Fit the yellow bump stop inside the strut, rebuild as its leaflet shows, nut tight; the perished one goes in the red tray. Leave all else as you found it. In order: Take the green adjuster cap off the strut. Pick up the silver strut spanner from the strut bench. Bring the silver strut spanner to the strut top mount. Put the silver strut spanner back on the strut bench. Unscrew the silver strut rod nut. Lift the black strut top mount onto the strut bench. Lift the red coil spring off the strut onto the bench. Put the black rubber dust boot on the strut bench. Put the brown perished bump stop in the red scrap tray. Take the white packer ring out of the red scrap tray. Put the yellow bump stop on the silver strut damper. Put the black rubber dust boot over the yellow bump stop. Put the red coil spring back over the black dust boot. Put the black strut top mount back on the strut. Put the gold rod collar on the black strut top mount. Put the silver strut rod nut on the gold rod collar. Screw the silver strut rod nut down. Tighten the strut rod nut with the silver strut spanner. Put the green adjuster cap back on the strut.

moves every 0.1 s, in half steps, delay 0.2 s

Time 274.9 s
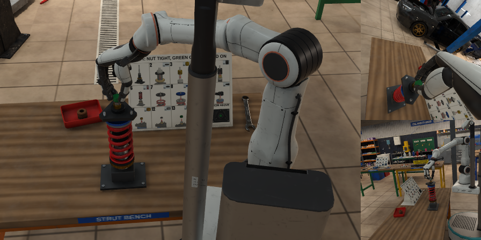C539 R450700530496600499417498556014t521541677i534575677m508579677r485561579l469559572e553614444

hold
R504506501t501521494i497490496m500491496
R504502501t500507499i499497499m500497499
R502488500t500499500i500501500m500501500
R502470502t500499500i500501500
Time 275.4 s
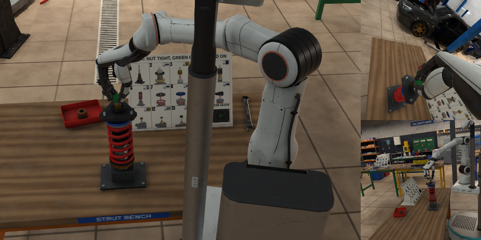C539 R450701530497600498418498557014t521541677i534575678m508579677r485561579l469559572e553614444

R500438502t500498499i500501499m500501499
R491420502t500501500i500501500m500501500r500500501l500500501
R463426513t500497500i500512500m500509500r500499502l500499502
R436446523t500493500i500518501m500514501r500497509l501497507
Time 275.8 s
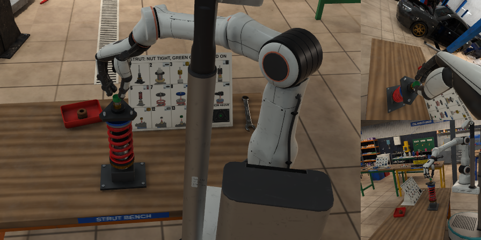C539 R449694531497600498418498557017t522540677i534577678m508580677r485561579l469559572e553614444

R424470531t500487500i500520501m500518501r500498506l501498505
R426482530500500500500t500484500i500520501m500518501r501496506l501498508
R442490523t500483500i500518500m500518500r500498505
R462494515t500484500i500517500m500517500l501499505
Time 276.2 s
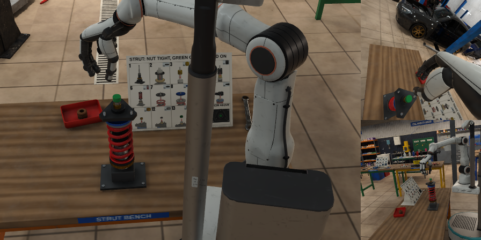C539 R437682535497600498417499556040t521533677i534594678m509594678r486558586l469556578e546615451

R482496508t500491500r500500503
Rt500497500r500501502l501500502
Rt500502500r500501502
Rr500501502
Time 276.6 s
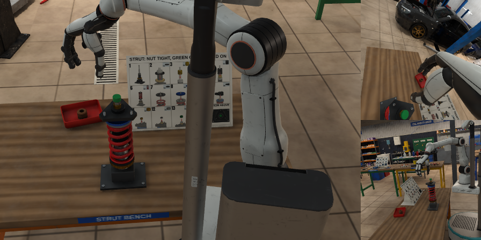C539 R428681539498600497418500557081t521513677i534615679m509616678r486556591l470555584e538616457

hold
hold
hold
hold
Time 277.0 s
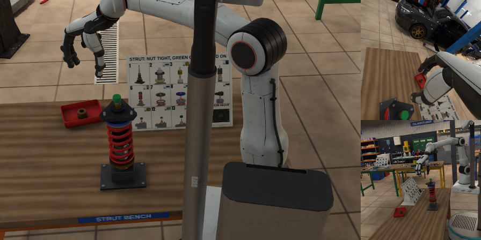C539 R428681539497600498418499557080t521515677i534616679m509617678r486557593l470555585e539616457

hold
hold
hold
hold
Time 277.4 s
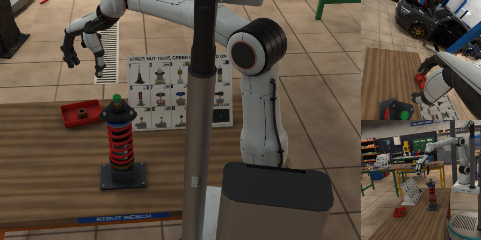C539 R428681539497600498418499557080t521515677i534616679m509617678r486557594l470555585e539616457

hold
hold
hold
hold
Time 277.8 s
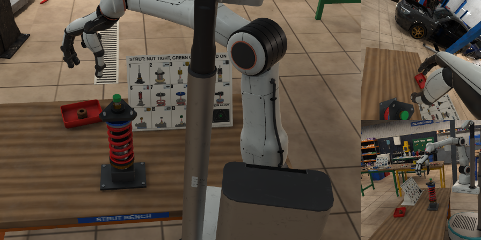C539 R428681539497600498418499557080t521515677i534616679m509617678r486557594l470555585e539616457

done
